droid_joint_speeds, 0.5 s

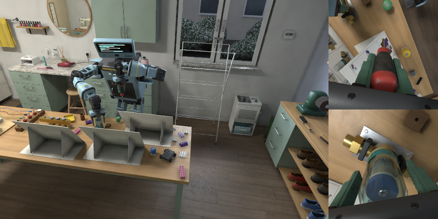R joints 120 5 -115 73 -75 70 16, 543 -9 105, 0 1 -100, -73 69 0, 78. L joints 135 39 -84 110 114 -103 -50, 411 157 362, 0 0 -100, -82 58 0, 29. Torso joints 443. Base. Camera 1727 797 1057, -84 -18 -52, -23 97 3

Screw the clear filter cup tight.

[0.04, 0.00, 0.02, 0.01, 0.02, 0.04, -0.12, 0.30, 0.00, 0.00, 0.00, 0.00, 0.00, 0.00, 0.00, 1.00, 0.001, 0.000, 0.000, 0.000]
